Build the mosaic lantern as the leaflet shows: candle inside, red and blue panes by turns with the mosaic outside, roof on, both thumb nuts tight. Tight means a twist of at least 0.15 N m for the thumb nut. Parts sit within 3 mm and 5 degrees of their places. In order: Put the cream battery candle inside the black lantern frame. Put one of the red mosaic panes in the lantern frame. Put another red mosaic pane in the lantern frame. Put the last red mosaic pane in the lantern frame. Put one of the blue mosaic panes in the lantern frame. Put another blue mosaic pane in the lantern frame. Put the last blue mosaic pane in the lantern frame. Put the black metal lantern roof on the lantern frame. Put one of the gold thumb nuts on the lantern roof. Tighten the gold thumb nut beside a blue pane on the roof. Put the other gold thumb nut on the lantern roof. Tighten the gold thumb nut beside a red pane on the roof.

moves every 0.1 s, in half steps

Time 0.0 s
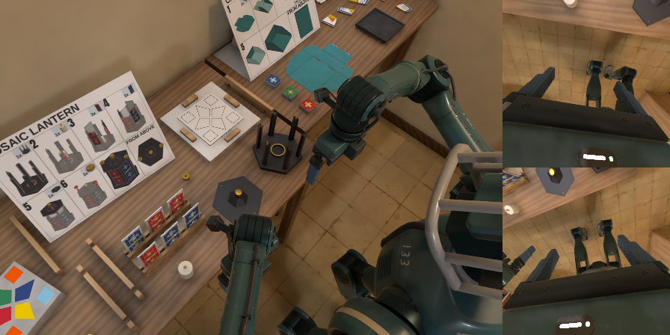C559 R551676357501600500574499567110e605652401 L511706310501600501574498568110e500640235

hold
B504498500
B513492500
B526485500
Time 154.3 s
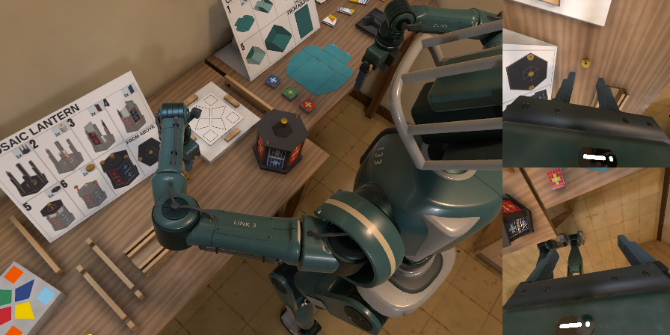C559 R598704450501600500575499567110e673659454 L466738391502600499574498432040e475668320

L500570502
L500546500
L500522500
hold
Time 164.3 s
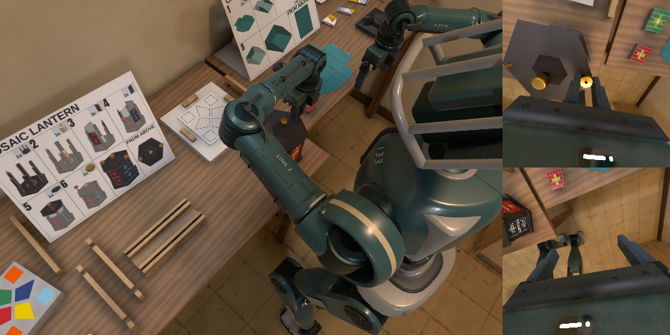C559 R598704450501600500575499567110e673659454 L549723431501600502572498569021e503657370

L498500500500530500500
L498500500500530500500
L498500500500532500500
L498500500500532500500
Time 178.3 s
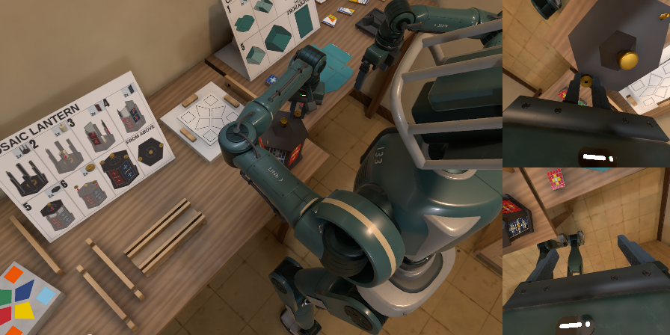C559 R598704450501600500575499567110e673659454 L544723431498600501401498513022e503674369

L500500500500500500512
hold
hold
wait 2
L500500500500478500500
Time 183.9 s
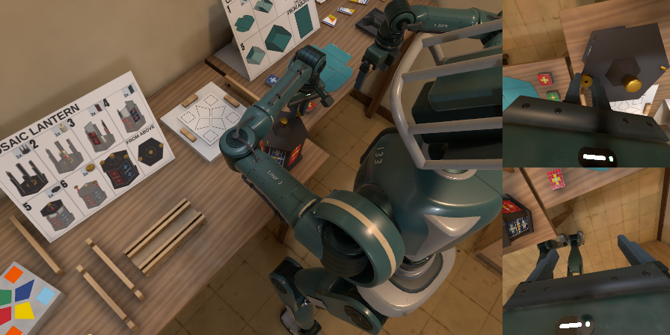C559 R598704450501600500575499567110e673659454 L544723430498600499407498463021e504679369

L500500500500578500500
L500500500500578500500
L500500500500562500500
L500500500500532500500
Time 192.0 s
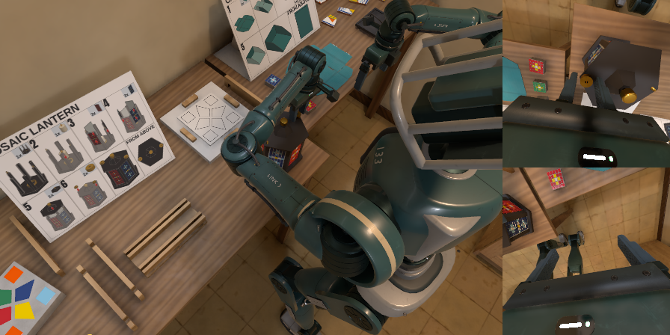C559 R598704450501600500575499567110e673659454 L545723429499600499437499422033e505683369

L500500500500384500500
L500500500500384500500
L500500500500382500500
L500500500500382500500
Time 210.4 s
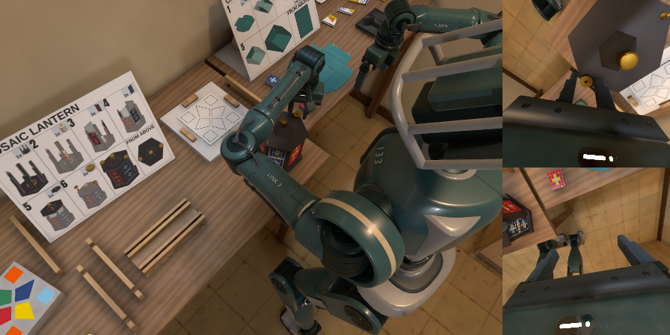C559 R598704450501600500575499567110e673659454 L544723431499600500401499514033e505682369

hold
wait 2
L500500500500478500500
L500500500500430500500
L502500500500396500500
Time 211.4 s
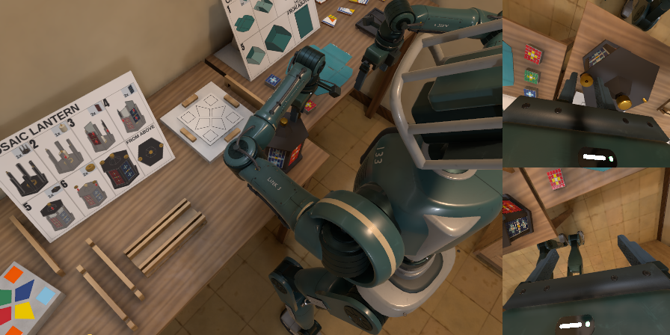C559 R598704450501600500575499567110e673659454 L545723428500600500455500410033e507688368

L500500498500384500500
L500500498500384500500
L500500502500384500500
L502502502500384500500
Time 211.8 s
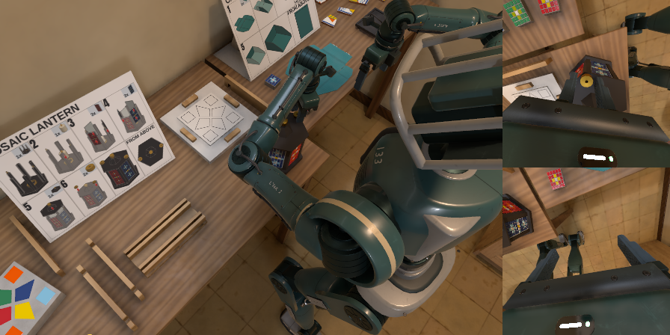C559 R598704450501600500575499567110e673659454 L547723428500600500542500409033e510693368

L500500500500384500500
L498500500500382500500
L500500498500382500500
L502500498500406500500
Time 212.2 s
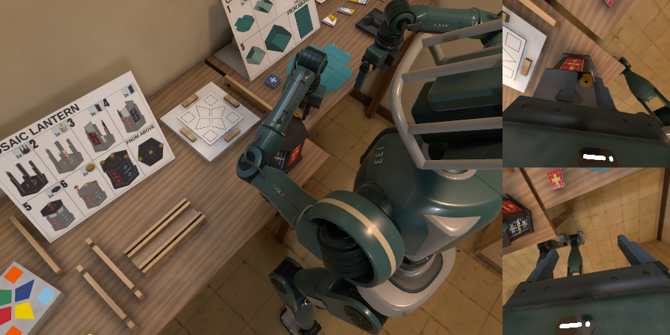C559 R598704450501600500575499567110e673659454 L549723429501600500597500474033e515698368

L500500500500452500500
hold
hold
hold
hold
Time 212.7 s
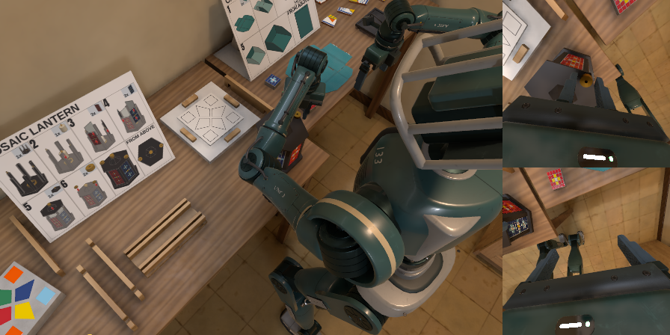C559 R598704450501600500575499567110e673659454 L549723429501600500599500486033e516699369

L500500500500500500494
hold
L500500500500500500494
hold
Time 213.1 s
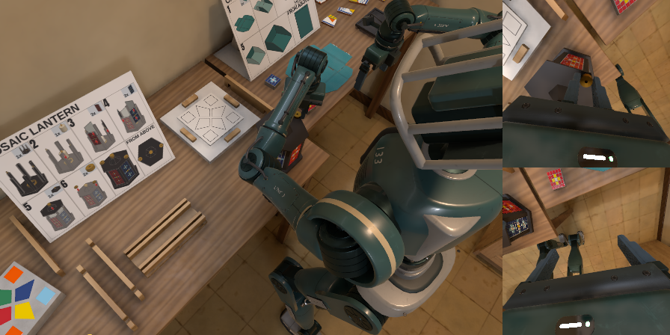C559 R598704450501600500575499567110e673659454 L549723429501600500599500486023e516699369

L500500500500500500494
hold
hold
hold
L500500500500500500494
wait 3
L500500500500516500500
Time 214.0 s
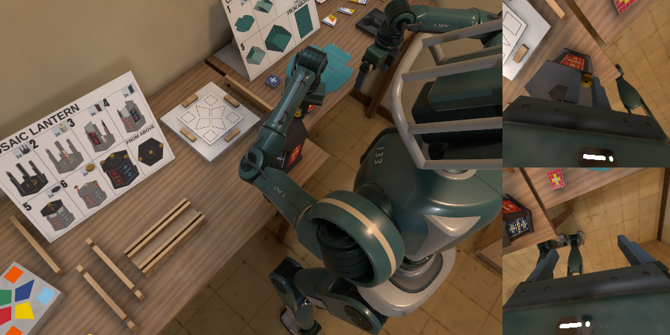C559 R598704450501600500575499567110e673659454 L549723429501600500599500485021e516699369

L500500500500548500500
L500500500500570500500
L500500500500576500500
L500500500500576500500
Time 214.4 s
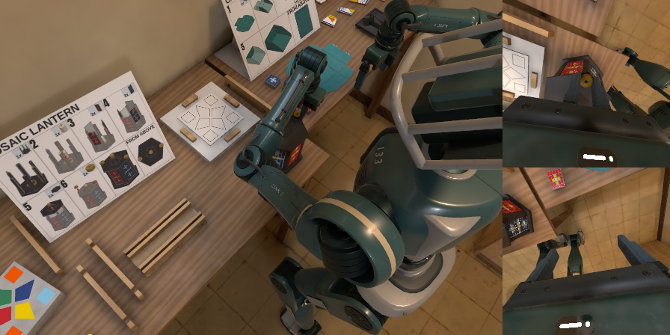C559 R598704450501600500575499567110e673659454 L548723428501600500578499438021e513697368

L500500500500578500500
L500500500500578500500
L500500500500578500500
L500500500500578502500
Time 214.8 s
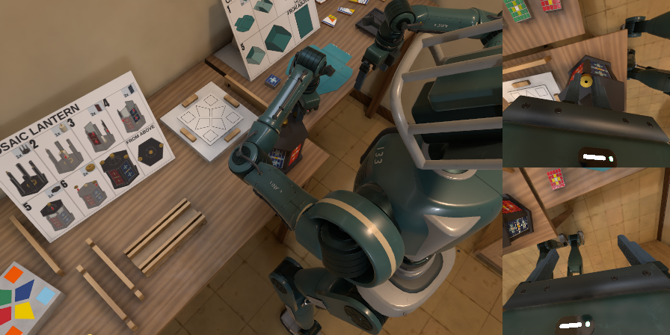C559 R598704450501600500575499567110e673659454 L547723428501600500529500404021e510693368

L500500500500578502500
L500500500500578500500
L500500500500578500500
L500500500500576500500
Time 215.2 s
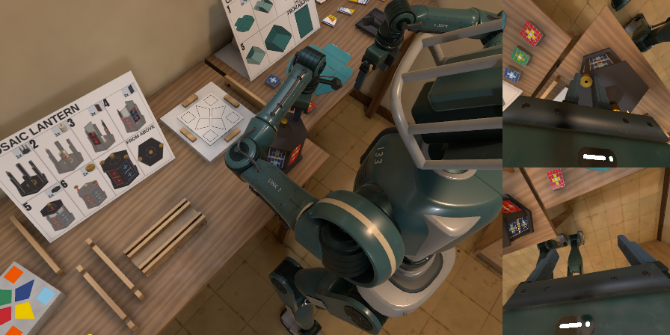C559 R598704450501600500575499567110e673659454 L545723428500600499470499405021e508689368

L500500500500576500500
L500500500500578500500
L500500500500578500500
L500500500500578500500
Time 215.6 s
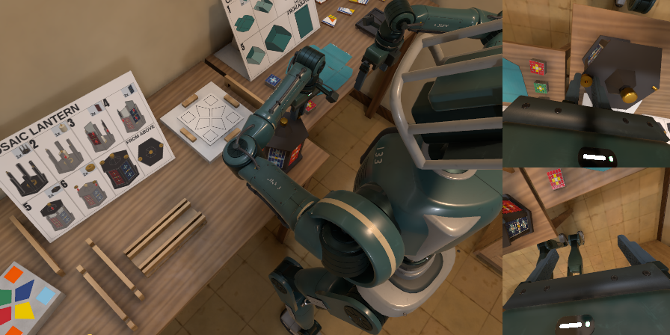C559 R598704450501600500575499567110e673659454 L544723429500600500427499432021e506686368

L500500500500578500500
L500500500500578500500
L500500500500490500500
hold
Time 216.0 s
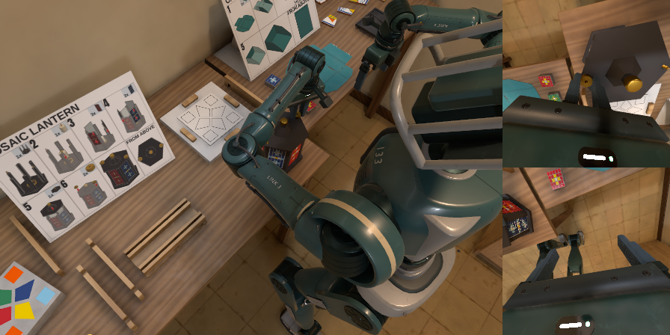C559 R598704450501600500575499567110e673659454 L544723430499600499412499453021e506685368

hold
hold
hold
L500500500500500500515
L500500500500500500512
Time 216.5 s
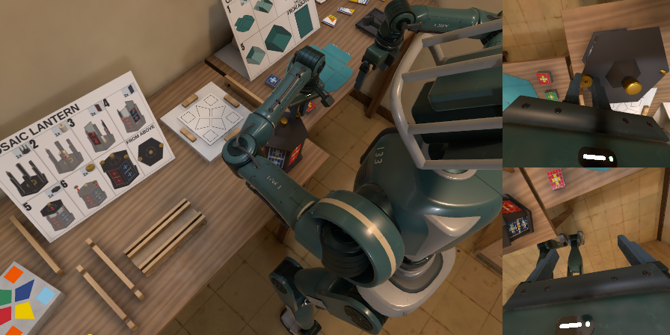C559 R598704450501600500575499567110e673659454 L544723430499600499412499452025e506685368

hold
hold
hold
hold
L500500500500480500500
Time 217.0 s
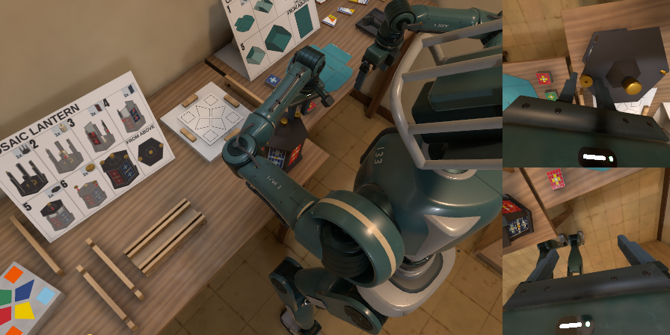C559 R598704450501600500575499567110e673659454 L544723429499600499413499451033e506685368

L500500500500436500500
L500500500500402500500
L500500500500392500500
L502500502500392500500
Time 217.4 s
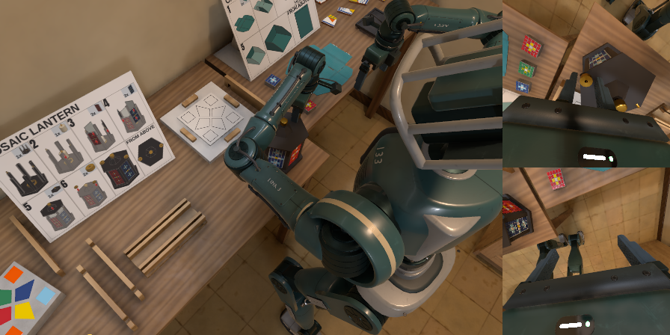C559 R598704450501600500575499567110e673659454 L545723428500600499468499405033e507689368

L502500500500412500500
L500500500500456500500
L498502500500488500500
hold
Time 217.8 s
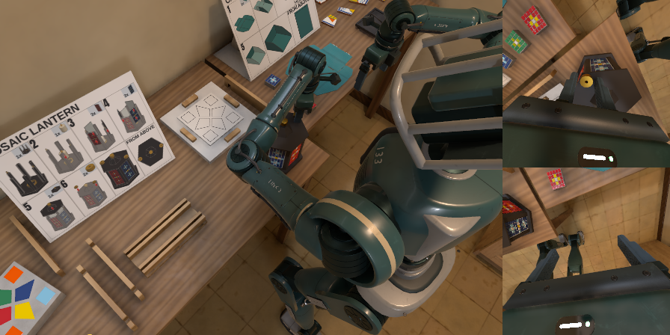C559 R598704450501600500575499567110e673659454 L546723428500600500498500400033e509691368

L500500500
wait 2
L500500500500500500494
hold
L500500500500500500494
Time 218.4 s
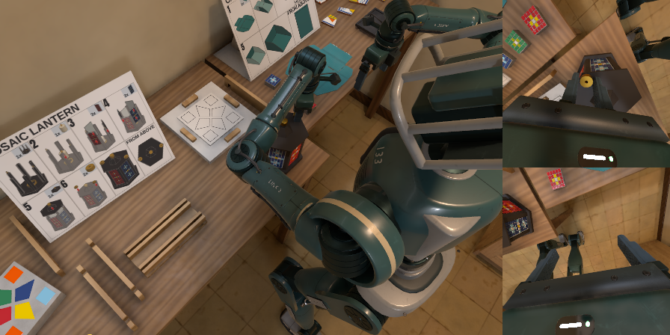C559 R598704450501600500575499567110e673659454 L546723428500600499497499400023e509691368

hold
L500500500500500500494
hold
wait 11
L500500500500504500500
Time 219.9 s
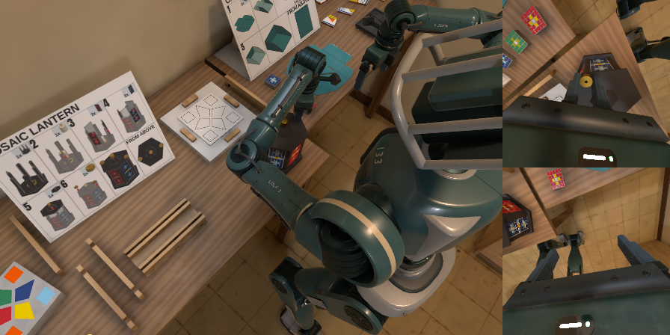C559 R598704450501600500575499567110e673659454 L546723428500600499497499400022e509691368

L500500500500514500500
L500500500500520500500
L500500500500520500500
L500500500500522500500
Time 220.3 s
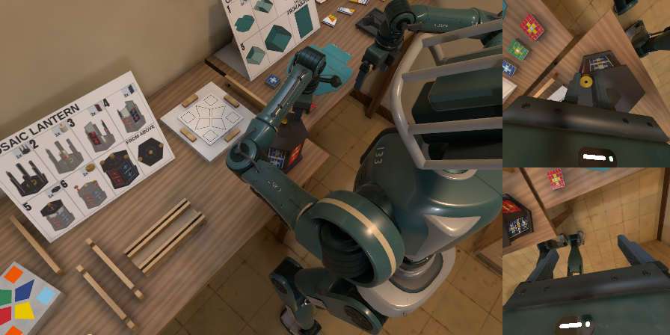C559 R598704450501600500575499567110e673659454 L546723428500600499485499401022e508690368

L500500500500522500504
L500500500500520500500
L500500500500520500500
L500500502500522500500
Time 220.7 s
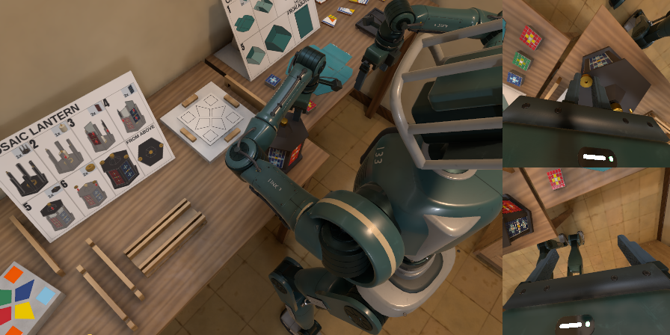C559 R598704450501600500575499567110e673659454 L545723428500600499470499405021e508689368

L500500500500522500500
L500500500502522500504
L500500500502518500500
L500500500500512500500
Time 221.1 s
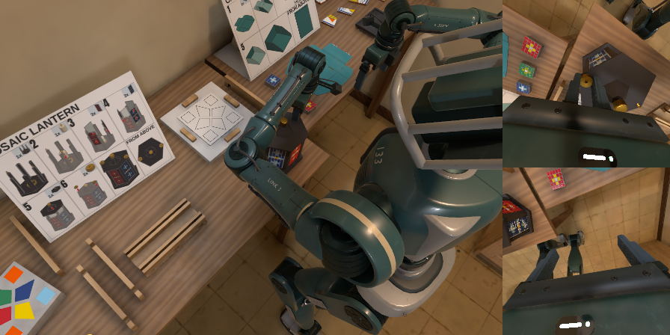C559 R598704450501600500575499567110e673659454 L545723428500600499456499410021e507689368

L500500500500508500500
L500500500500508500500
L500500500500498500500
hold
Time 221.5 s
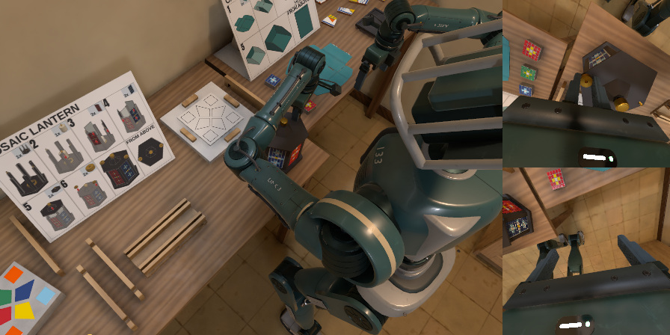C559 R598704450501600500575499567110e673659454 L545723428500600499454499411021e507688368

hold
hold
hold
L500500500500500500515
L500500500500500500512
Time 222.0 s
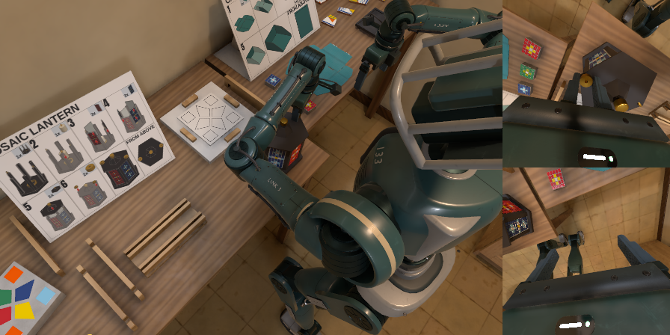C559 R598704450501600500575499567110e673659454 L545723428500600499454499411029e507689368

hold
hold
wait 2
L500500500500478500500
L500500500500430500500
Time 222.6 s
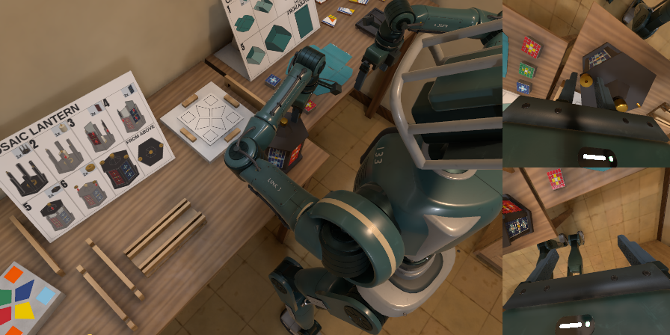C559 R598704450501600500575499567110e673659454 L545723428500600499461499408033e508689368

L500500500500418500500
L500500500500454500500
hold
L500500502
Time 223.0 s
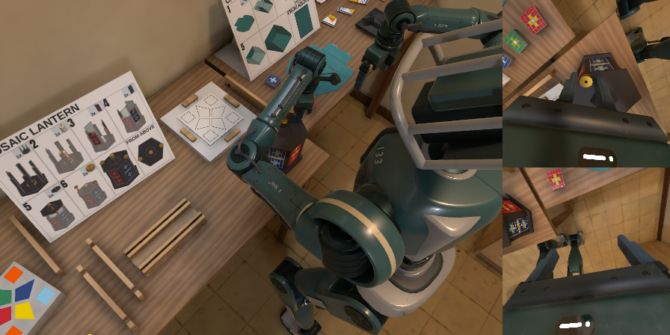C559 R598704450501600500575499567110e673659454 L546723428500600499498499400033e509691368

L500500502500500500500
hold
hold
L500500500500500500467
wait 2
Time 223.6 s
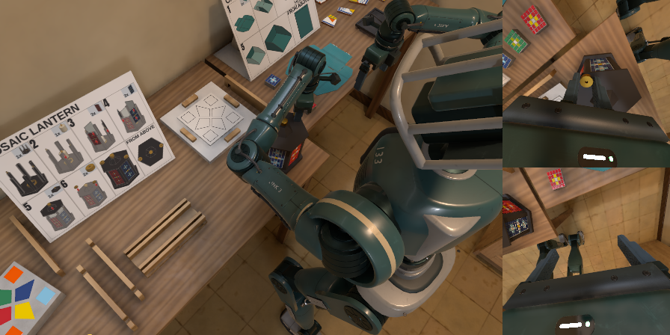C559 R598704450501600500575499567110e673659454 L546723428500600499498499400023e509691368

hold
hold
hold
hold
L500500500
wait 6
L500500500500504500500
L500500500500512500500
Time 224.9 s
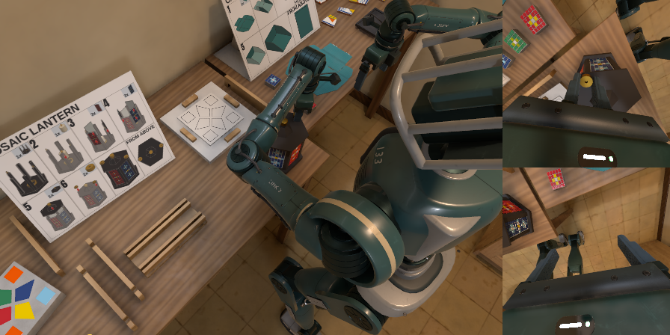C559 R598704450501600500575499567110e673659454 L546723428500600499497499400022e509691368

L500500500500520500500
L500500500500520500500
L500500500500514500500
L500500500502510500500
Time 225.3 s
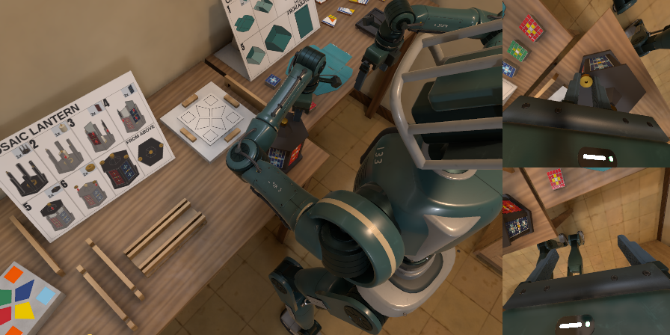C559 R598704450501600500575499567110e673659454 L546723428500600499485499401022e509690368

L500500500502508500500
L500500500500508500500
L500500500500512500500
L500500500500518500500
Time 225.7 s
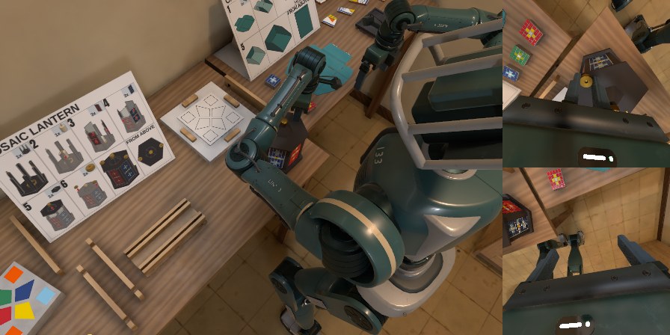C559 R598704450501600500575499567110e673659454 L545723428500600499477499403022e508690368

L500500500500522500500
L500500500500522500500
L500500500500520500500
L500500500500520500500
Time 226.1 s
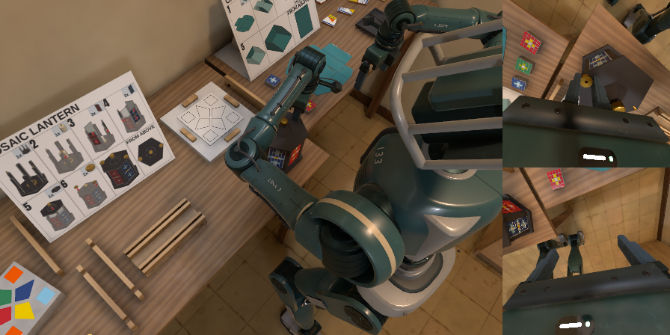C559 R598704450501600500575499567110e673659454 L545723428500600499462499407021e508689368

L500500500500522500500
L500500500500520500500
L500500500500496500500
hold
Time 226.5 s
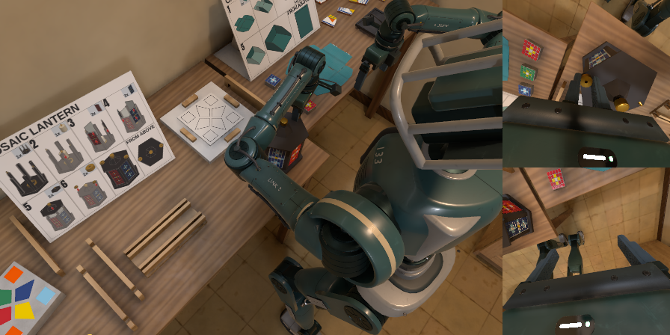C559 R598704450501600500575499567110e673659454 L545723428500600499455499411021e508689368

hold
hold
hold
L500500500500498500515
L500500500500500500513
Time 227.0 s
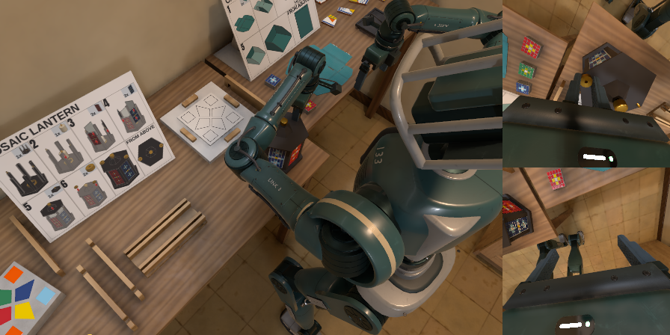C559 R598704450501600500575499567110e673659454 L545723428500600499456499410025e508689368

hold
hold
hold
hold
L498484500e493482503
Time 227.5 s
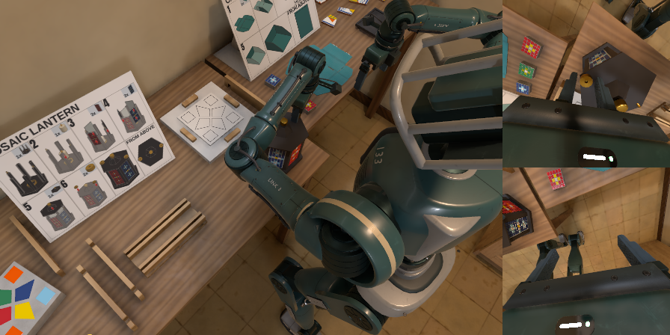C559 R598704450501600500575499567110e673659454 L545723428500600499456499410034e508689368

L498464500500498500504e487458505
L496438499e480430506
L493424496500496500500e477412503
L478440479500488500500e465426484
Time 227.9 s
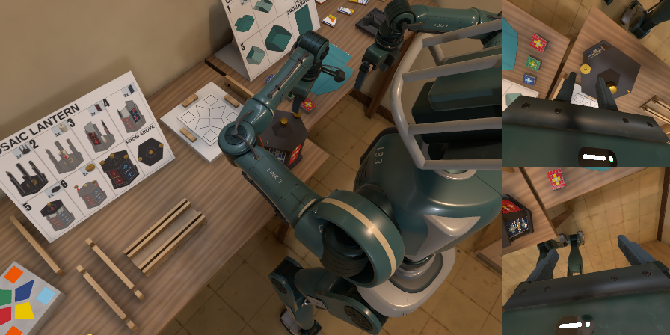C559 R598704450501600500575499567110e673659454 L543710427499600499459499409038e504675369

L461466456500478500500e446444457
L450490441500470498500e441466444
L445502434498466498500e443490436
L444506430498464500500
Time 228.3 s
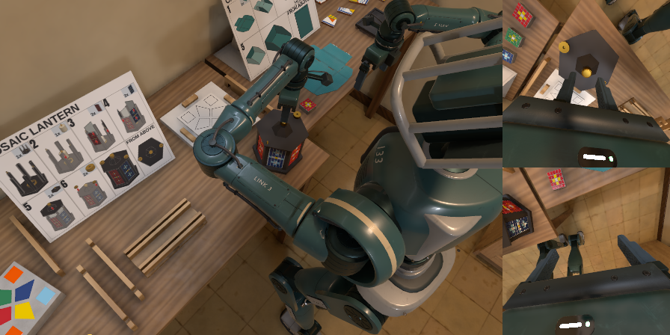C559 R598704450501600500574499567110e673659454 L532708414500600499482499402038e491667358

L444506430498464500500
L446504432500464500500
L446502432500464500500
L444504432498464500500
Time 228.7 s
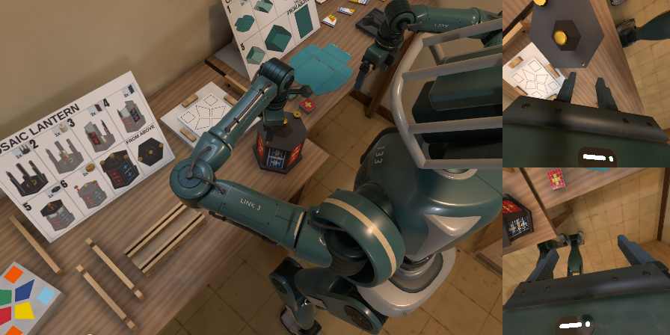C559 R598704450501600500575499567110e673659454 L521708398501600500510500400038e481669341

L440508431498464500500
L442506431498466500500
L444500432498466500500
L446500430500464502500e487492413
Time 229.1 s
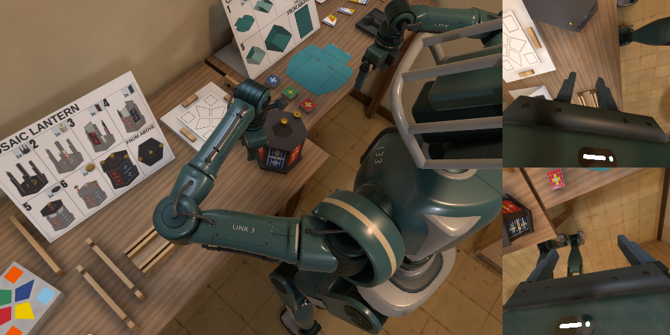C559 R598704450501600500575499567110e673659454 L508709383501600499536499407038e475670322

L447500428500464502500
L445500428498464500500
L442500429498464500500
L442504431500464500500
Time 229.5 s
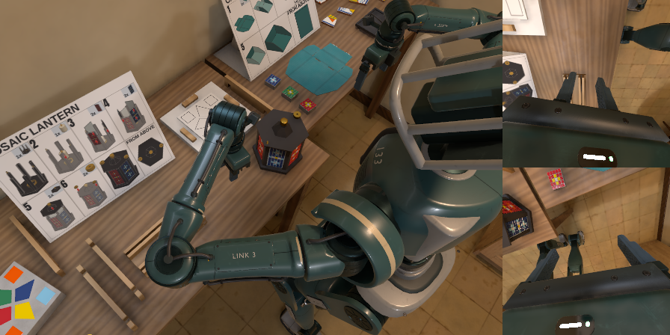C559 R598704450501600500575499567110e673659454 L496709368501600500561499421038e474669301

L441504433500466500500
L441504433498466500500
L441504433498464500500
L439502433500464500500
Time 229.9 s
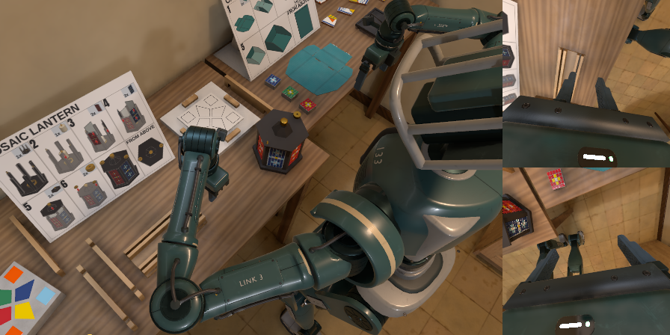C559 R598704450501600500575499567110e673659454 L483710353501600500580499440038e478668283

L439500433500464502500
L442500431500464502500
L440500431500464500500
L440502431500464500500
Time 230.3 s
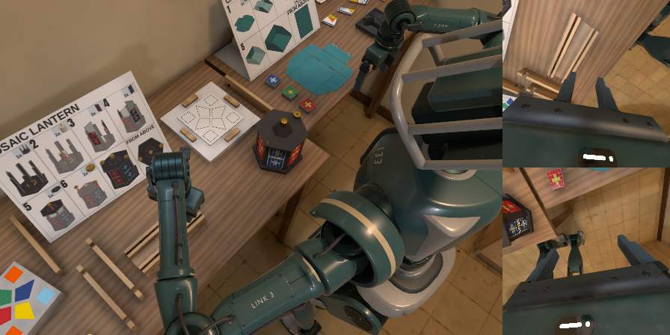C559 R598704450501600500575499567110e673659454 L470710339501600500594499465038e485666269

L440504431498464500500
L444504432498466500500
L446504432500466502500
L444502430500464502500
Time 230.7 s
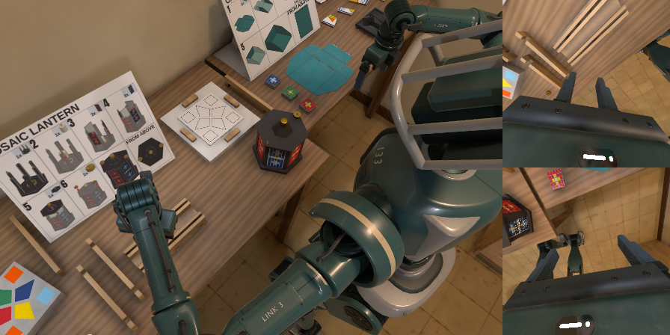C559 R598704450501600500575499567110e673659454 L457711324501600500600499491038e491664260

L442500429500464500500
L442502431500464500500
L442504429500464500503
L442504429500464502500
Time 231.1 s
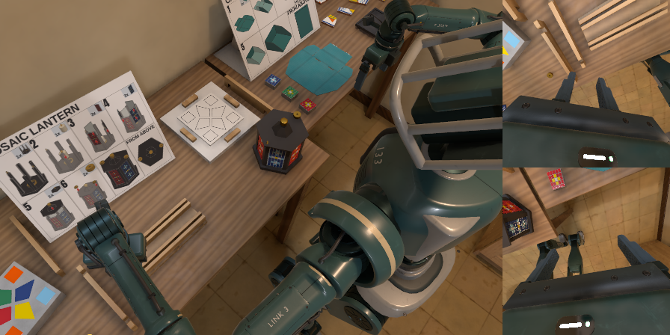C559 R598704450501600500575499567110e673659454 L444712309502600501598498519041e494662256

L440504429500464502500
L440504429498464500500
L440504429498466500500
L440502429500466502500
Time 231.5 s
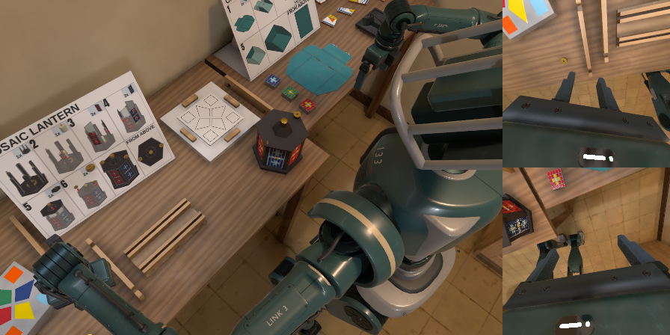C559 R598704450501600500575499567110e673659454 L431712294502600501589498545041e494663257

L441502433500464502500
L447508437500466502500
L453518444500470502500
L467540464498480500500
